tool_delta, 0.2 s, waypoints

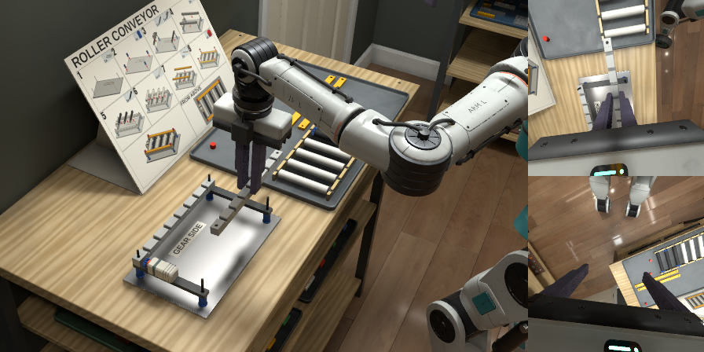R 446 629 1385, 0 100 0, -86 0 -51, 128. L 8 804 934, -1 100 1, 89 1 -46, 15. Base. Camera 1732, 3 64 76, 100 -4 0

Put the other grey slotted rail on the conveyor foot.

R500500500500500500500 L446526499499499500485 B500500500
